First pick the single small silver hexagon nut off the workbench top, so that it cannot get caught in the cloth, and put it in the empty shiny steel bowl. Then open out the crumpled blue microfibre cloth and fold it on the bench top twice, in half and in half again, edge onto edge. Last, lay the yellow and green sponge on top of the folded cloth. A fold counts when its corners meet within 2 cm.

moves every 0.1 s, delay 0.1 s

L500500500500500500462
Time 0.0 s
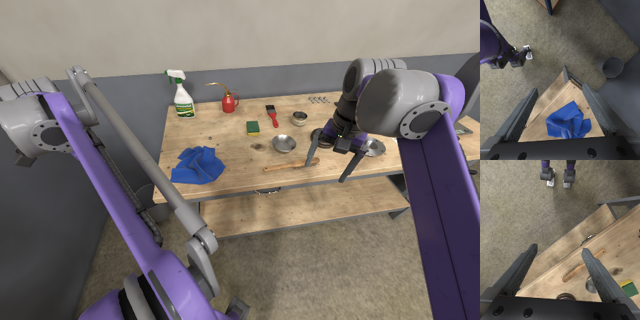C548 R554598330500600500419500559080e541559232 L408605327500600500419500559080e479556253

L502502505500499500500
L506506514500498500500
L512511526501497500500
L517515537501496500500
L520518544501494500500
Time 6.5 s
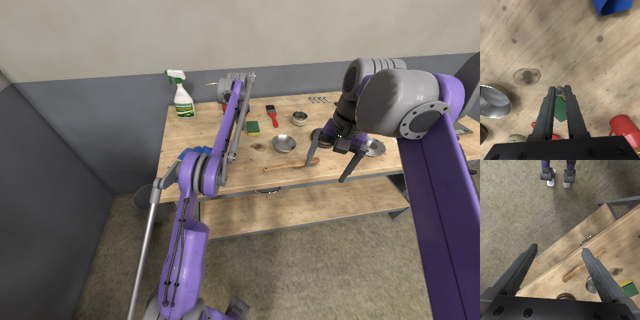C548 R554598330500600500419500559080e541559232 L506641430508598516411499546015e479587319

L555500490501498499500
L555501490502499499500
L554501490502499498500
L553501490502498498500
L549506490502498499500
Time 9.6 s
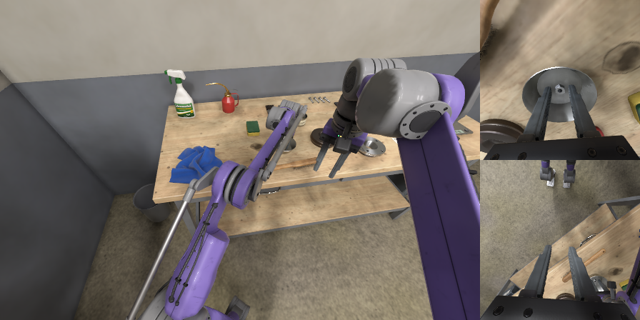C548 R554598330500600500419500559030e541559232 L552658422510597521409500542030e496593317

R498501501500499500500 L494455497502500499500
R492505506501496501500 L479458492503498499500
R486509511502494501500 L463469486503497499500
R482512513503492501500 L451483480502496500500
R480513515503491502500 L446493478502495500500
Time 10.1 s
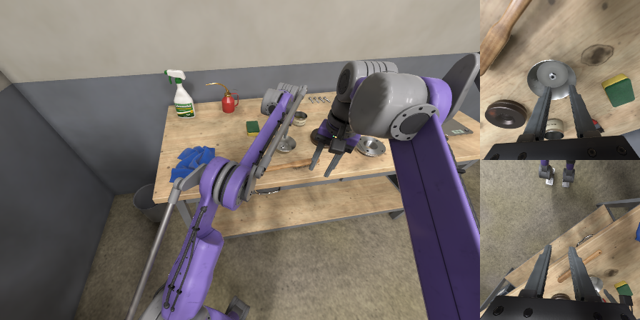C548 R550600333499600502415498553030e540560233 L540639417511596526408500539030e486576305

R481513516503491502500 L445499478502495500500
R481513516503491501500 L446500478501496500500
R481513516504491501500 L445500478501496500500
R480513516504491502500 L445500478501495500500
R480513516503491502500 L445500478501495501500
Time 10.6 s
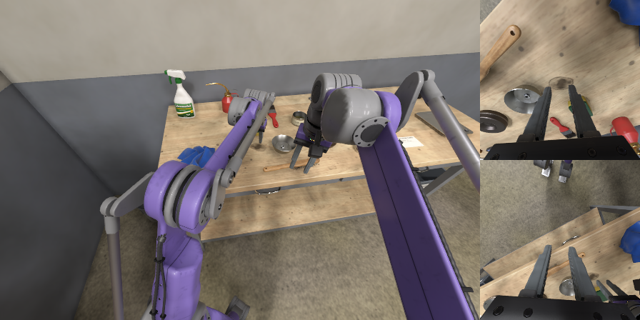C548 R540608342495600508408493537030e539561236 L510638405509595531405499531030e474561286

R480513516503491501500 L445500478501496501500
R480513517504491501500 L445500478501496500500
R479513517504490501500 L446500478502495500500
R479514516504490501500 L446500478502495500500
R479515517505490501500 L446500478502496500500
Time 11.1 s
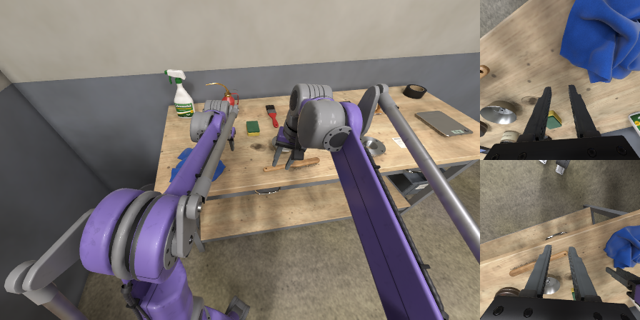C548 R528615351492599513403489519030e537563240 L480638393507594535403499522030e468555269

R478514518505490501500 L445500478502496500500
R478514518504490500500 L445500478502495500500
R478515518504490500500 L445500478502495499500
R478515518505490500500 L446501478503496499500
R476515520506489500500 L446501478503496500500
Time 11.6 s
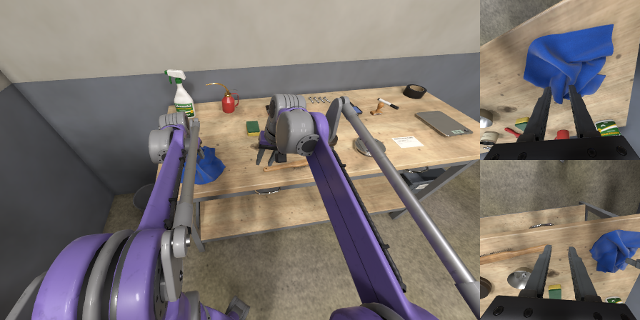C548 R516623361488597519401488500030e534566246 L450638381505592539401500514030e469554258

R472516522506488500500 L447503479502496500500
R465518528507485500500 L456507482501496500500
R459519534509481499500 L468511488501497500500
R455518537511480499500 L481514493
R456518536511481499500 L491515496500499500500
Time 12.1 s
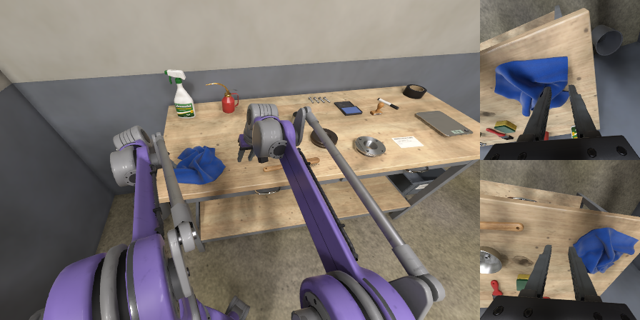C548 R498633376482594528405491469030e528574258 L427642372504590543400500508030e471555258

R461522531510483498500 L496513498
R468526525508486498500 L497510499
R480525516505492499500 L499506500
R491520508503496500500 L500502500
R498511502
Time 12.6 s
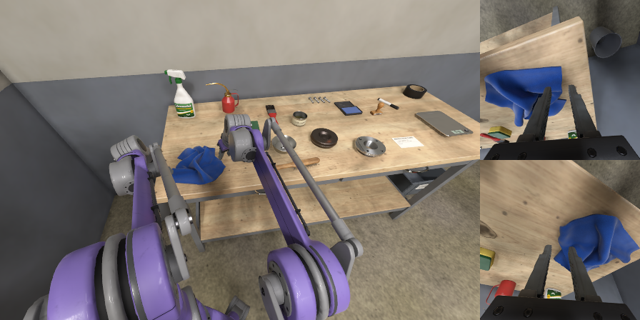C548 R481644389477591536415499447030e522583266 L425647371504590543400500508030e470555260

R500503500
hold
R500500500
R500502500 L500502500
R500510499 L501510500
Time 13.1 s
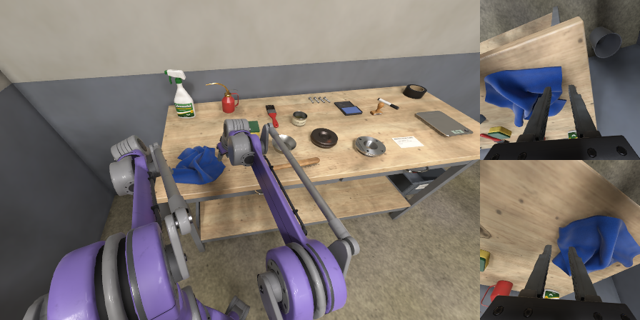C548 R481647390476590537416500446030e522583267 L425647371504590543400500508030e470555260

R500520499 L501520500
R499525499 L500526501
R499526500 L500526501
R499523500 L500522500
R500517500 L500517500
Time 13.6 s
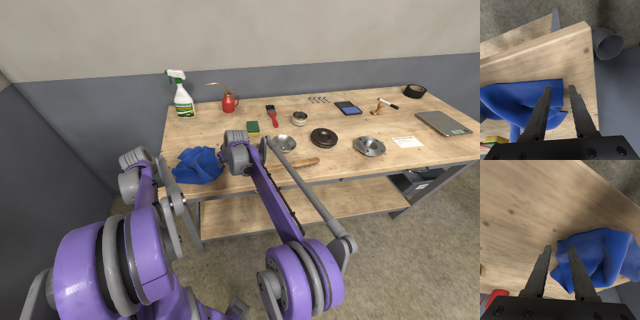C548 R480660389476590537416500446030e522585268 L425660371504590543400500508030e467555267

R500509499 L500509500
hold
hold
hold
R500501501500500499470 L500502500500500500470
R500502501
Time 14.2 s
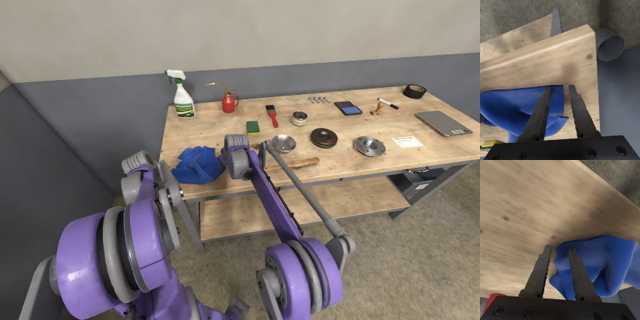C548 R480662390476590537416500446029e522585268 L425662371504590543400501508030e466555268

hold
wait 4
R500503501
hold
hold
R501493500499501500500 L500492500499499501500
